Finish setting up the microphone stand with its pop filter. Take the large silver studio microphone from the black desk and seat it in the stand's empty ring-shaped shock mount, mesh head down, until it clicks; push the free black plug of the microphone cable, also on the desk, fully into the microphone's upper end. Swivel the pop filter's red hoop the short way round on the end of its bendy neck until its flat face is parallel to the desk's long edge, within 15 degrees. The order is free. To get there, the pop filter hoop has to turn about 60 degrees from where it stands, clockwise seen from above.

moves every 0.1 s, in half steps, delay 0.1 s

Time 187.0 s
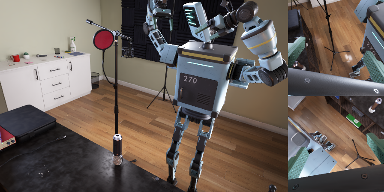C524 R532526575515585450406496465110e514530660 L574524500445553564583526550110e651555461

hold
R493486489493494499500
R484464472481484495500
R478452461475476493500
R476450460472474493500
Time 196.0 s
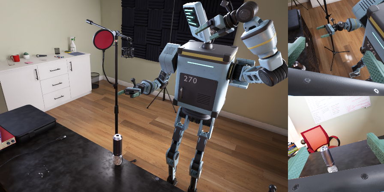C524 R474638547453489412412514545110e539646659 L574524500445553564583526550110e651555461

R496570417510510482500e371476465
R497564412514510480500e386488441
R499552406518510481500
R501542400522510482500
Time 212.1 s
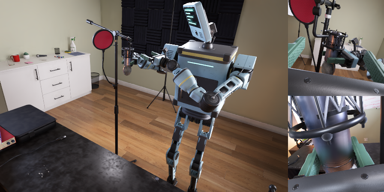C524 R471590597472497404404500528052e550621682 L506567575422483561562500579110e598612494

R506494499497474500500
R507494501500470500500
R507494501500468500500
R507494501500468500500
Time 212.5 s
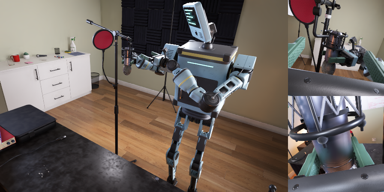C524 R472590597489496401401500511052e542623680 L506567575422483561562500579110e598612494

R510496500500466500500
R510496500500464500500
hold
R503496497502484501500
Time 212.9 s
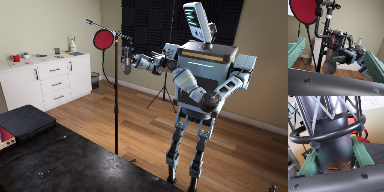C524 R473589598507496400400500493052e535622678 L506567575422483561562500579110e598612494

R501498498
hold
R500500497500494500500
R498502499499498502500
R498504499499502502500
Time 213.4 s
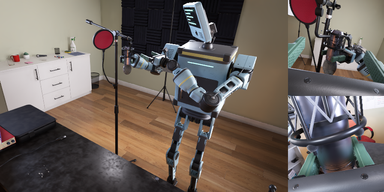C524 R473589598509496400400500491052e534622678 L506567575422483561562500579110e598612494

R498504499499504502500
R497504497
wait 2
R498504499499502502521
R500500500499500502527
hold
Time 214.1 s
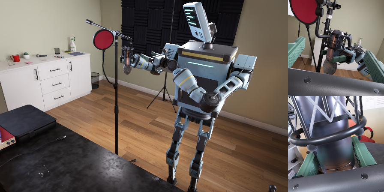C524 R473589598509496400400500491063e534622678 L506567575422483561562500579110e598612494

hold
hold
R500500500
hold
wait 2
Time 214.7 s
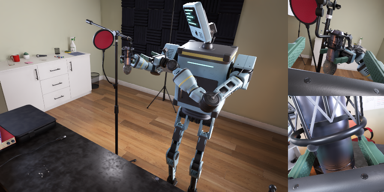C524 R473589598509495400400499492079e535622678 L506567575422483561562500579110e598612494

R502504545493500496500 L527502463497500497500
R506508590484500492500 L553504425495498493500
R525514603476496491500e553528495 L566506407495498493500e576476410
R542522594474490491500 L566506409495498493500e583464410
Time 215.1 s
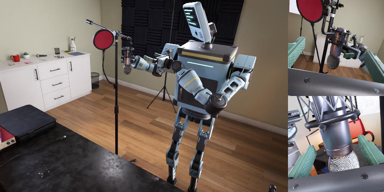C524 R474590610508487401400503491079e539625678 L514568564421486560561500579110e604611486

R562532573472482490500 L563506410494498492500
R576540549474476491500 L562506411494498492500
R585546523474472491500 L563506410495496491500
R589548498476470491503 L566508409495494491500e614442443
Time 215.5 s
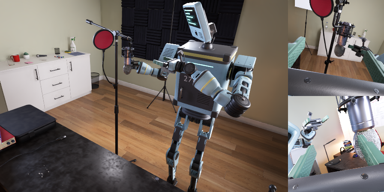C524 R490599624521464409404507474079e554635672 L529569542419494559559500581110e629600464

R590548475479468491500 L566508412496492489500e619434452
R587546460481468492500 L565508414494490488500e621428465
R581542445482466493500 L565510414493488487500e623430479
R576534433484466495500 L566510412493486487500e620442492
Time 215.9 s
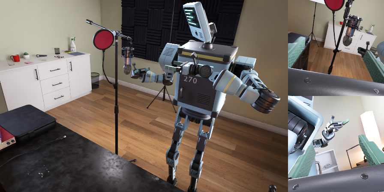C524 R509609616539449423413507451082e565643664 L544571522415504552552498585110e656585456

R568524423484466497500 L565512414494486485500e614470503
R563516417484466500500 L568512413495486483500e605494511
R556506412483466502500 L568512413495484483500
R549496411484466500500 L568514413495484483500
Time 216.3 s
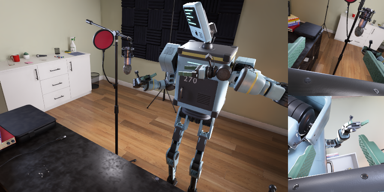C524 R523612598555439443428500430082e566651653 L559574503410516542541496591110e680582458

R540482409485466503500 L568510413493484484500
R532472410486466504503e446534443 L568512413493482484500
R524460414486466504500 L566512412495482483500
R516450417488466506500 L568512413495484483500
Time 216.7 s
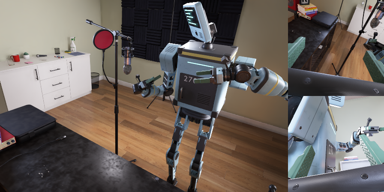C524 R531606579568435467449490415085e556659639 L574576484409528529529496596110e698582465

R509442419489466507500 L569514412495484483500
R502432424488468506500 L569512412493482484500
R494424431488468506500 L570510410493482484500
R489420437489466507500 L570510410494484485500
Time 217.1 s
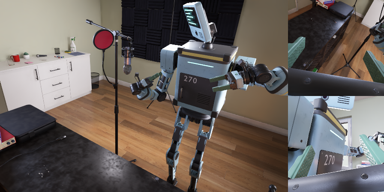C524 R532594565576436489470480407085e541662624 L588578467410539517518497598110e708582471

R484416441488466508500 L569512412495484483500
R483412445488468508500 L566512419495484483500
R479412452487468507500 L542506449496488489500
R477412458487468507500
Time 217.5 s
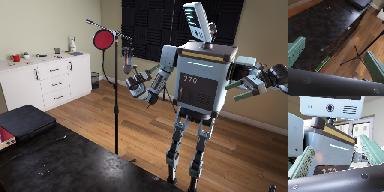C524 R529576553579441516496470405085e522657597 L602581449413550506506499600110e715580476

R475412464485468506500
R473412470486468504500
R471412476486468504500 L500500500
R471414482483468505503
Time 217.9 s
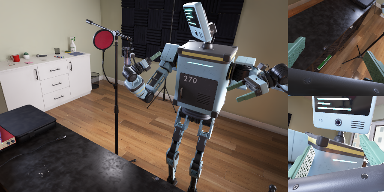C524 R523554545574449545524458412085e509637567 L603581449414551504505500600110e716580477

R470416489483468505500
R468418495485466503500
R465420505485466503500
R464422512485468503500
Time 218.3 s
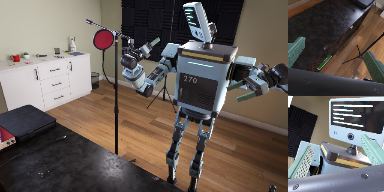C524 R516536543561459568547449427088e506617550 L603581449414550504505500600110e716580477

R465426521483468505500
R465430531483468505500
R464434541485468503500
R461440548485466503500
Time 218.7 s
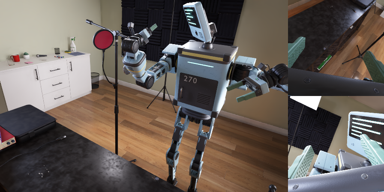C524 R509522548546469583562444445088e507603544 L603581449414550504505500600110e716580477

R460450552483466505500
R460458555482468506500
R460468552484468507500
R460476550487468507503
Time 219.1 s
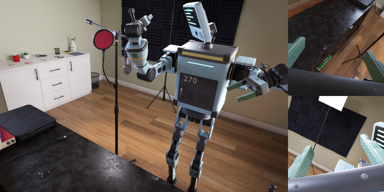C524 R499511561522483596576442473088e508587540 L603581449414550504505500600110e716580477

R459486541487468507500
R457492534485468509500
R457498527485468509500
R457504521485468509500
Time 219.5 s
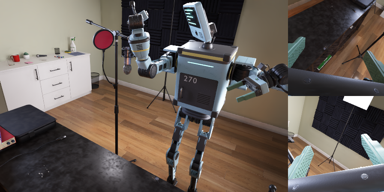C524 R491509569501493600583444495091e509583539 L603581449414550504505500600110e716580477

R456510513485470509500
R458514507485470509500
R457518499485470509500
R457520493485470509500
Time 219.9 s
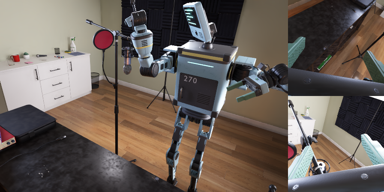C524 R481511572478504598585451521091e512581537 L603581449414550504505500600110e716580477

R458522489484470507500
R457526483484470507500
R456528477484470507500
R457530473482470506500
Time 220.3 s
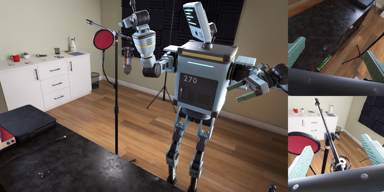C524 R472516569456513589580460545091e516581535 L603581449414550504505500600110e716580477

R458530469483472505500
R458532466483472505500
R458534463483472505500e509512495
R458534460483472502503
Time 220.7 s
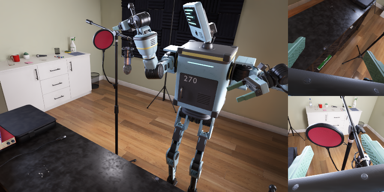C524 R461524561436523573567472568091e520584533 L603581449414550504505500600110e716580477

R459536456483472502500
R464532458483476502500
R479520472490484500500
hold
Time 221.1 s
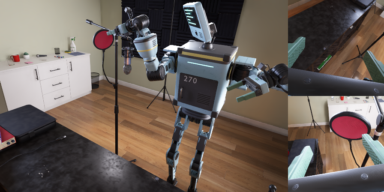C524 R454530553424529558555480581094e523585531 L603581449414550504505500600110e716580477

hold
hold
hold
R475496518500490490497
R448490535500478482500
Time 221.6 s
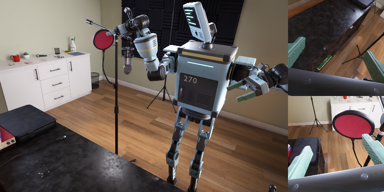C524 R453530553424530557553479582093e522584532 L603581449414550504505500600110e716580477

R439488543499474479497
R442490540501472477494 L499500502
R443490539501472477500
R444488537501474477497
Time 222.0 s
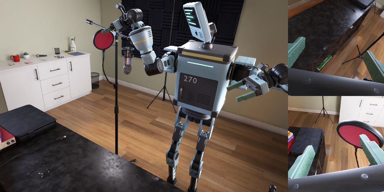C524 R440528562421544542532472590085e516571535 L603581449414550504505500600110e716580477

R443488539501474477500
R444488540501472477497
R446488541501472477500
R450490536501476480500e458442551
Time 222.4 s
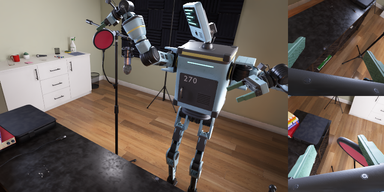C524 R429526570422556529511468594079e510560541 L603581449414550505505500600110e716580477

R470494522499486489500
R489498507500494497500
hold
hold
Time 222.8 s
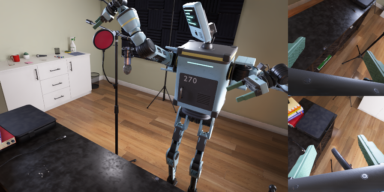C524 R422524575425564520497467594079e505552548 L603581449414550504505500600110e716580477

hold
hold
R499500502e507494498
R500500500e522482492
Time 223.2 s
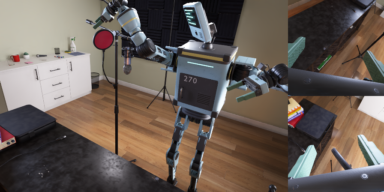C524 R422524575425563520497467594079e506552548 L603581449414550504505500600110e716580477

Re533472488
Re534470489
Re535470492
Re534466497
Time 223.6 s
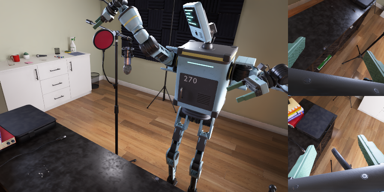C524 R422525575425563520497467594079e511547546 L603581449414551505505500600110e716580477

Re527472499
R501500498
hold
hold
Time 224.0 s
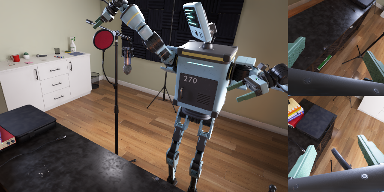C524 R422524575425563520497467594079e516542545 L603581449414550504505500600110e716580477

hold
hold
R499518507
R496536515
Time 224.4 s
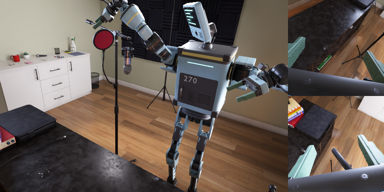C524 R422525575425563520497467594079e516542545 L603581449414550504505500600110e716580477

R493544515
R493544515
R495544516
R496540515
